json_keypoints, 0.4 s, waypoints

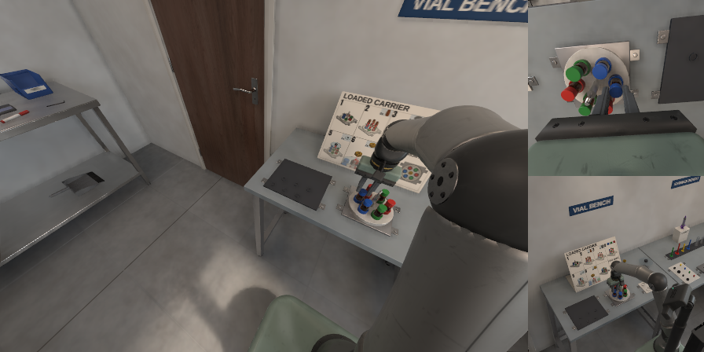R 511 85 81, 1 0 -100, 2 100 0, 23. Base. Camera 1 190 557, 60 35 -72, 50 -86 0
{"arm": {"points": [510.7, 84.5, 200.8, 511.0, 63.2, 80.8, 511.7, 106.4, 80.9]}, "base": [0.0, 0.0, 0.000]}

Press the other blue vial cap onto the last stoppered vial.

{"arm": {"points": [510.9, 84.8, 200.6, 510.3, 55.5, 80.7, 511.2, 113.7, 80.6]}, "base": [0.0, -0.2, 0.000]}
